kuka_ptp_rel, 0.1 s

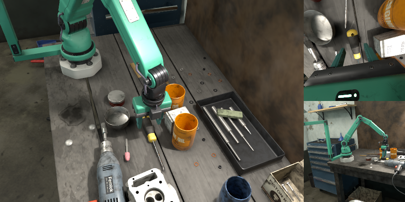R joints -22 33 102 51 21, 418 166 50, -10 -4 -99, -1 100 -4, 56. Camera 973 -30 771, -65 24 -72, 31 95 3

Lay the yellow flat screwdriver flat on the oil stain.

PTP_REL {A1 0.00, A2 0.90, A3 0.15, A4 -1.04, A5 0.36}
